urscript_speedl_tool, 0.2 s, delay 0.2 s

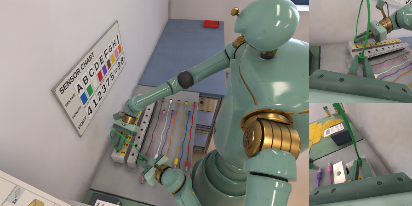R -206 750 451, -39 58 -72, -88 0 48, 12. L -86 720 366, -65 42 63, 70 0 72, 14. Base. Camera 836, -3 72 70, 100 5 0

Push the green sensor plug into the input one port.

speedl(in_tool([-0.014, 0.000, 0.010, 0.00, 0.00, 0.00]), a=5) # right
rq_move(255) # right
speedl(in_tool([0.000, 0.000, 0.000, 0.00, 0.00, 0.00]), a=5) # left
rq_move(255) # left
set_base([0.000, 0.000, 0.00])
